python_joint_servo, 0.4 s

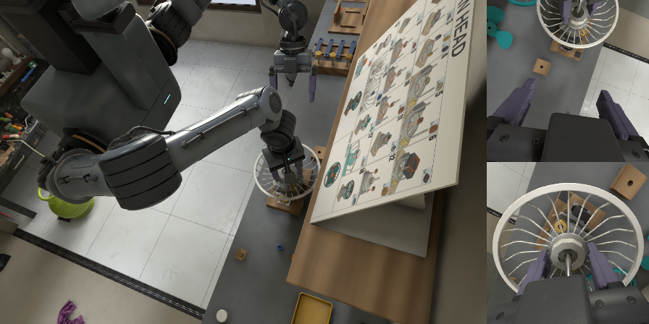R joints 122 4 -122 101 -55 26 56, 446 3 126, 0 0 -100, 77 64 0, 57. L joints 117 67 -103 127 -63 24 79, 413 191 215, 9 -49 -87, -98 -17 0, 94. Torso joints 456. Base. Camera 631 -364 907, -34 40 -85, 91 36 -20
right.servo_j([2.129, 0.072, -2.126, 1.760, -0.967, 0.454, 0.977])
right.gripper.move(0.057)
left.servo_j([2.046, 1.161, -1.803, 2.209, -1.091, 0.420, 1.379])
left.gripper.move(0.094)
torso.move(0.456)
base.move(0.000, 0.000, 0.000)

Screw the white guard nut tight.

right.servo_j([2.236, 0.003, -2.262, 1.782, -0.775, 0.523, 0.132])
left.servo_j([2.045, 1.161, -1.803, 2.210, -1.091, 0.419, 1.378])
